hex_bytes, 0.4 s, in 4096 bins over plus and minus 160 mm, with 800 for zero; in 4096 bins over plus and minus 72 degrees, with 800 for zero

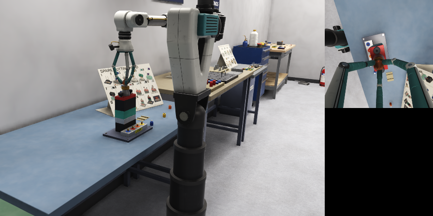R -173 287 1374, 0 100 0, -32 0 95, 21, tips 0 -17 199, 15 7 199, -14 10 199. Base. Camera 548, 1 29 96, 100 -3 0

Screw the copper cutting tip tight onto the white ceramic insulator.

800800800800800800D8B8006DD85399A8758916EF930886800800800
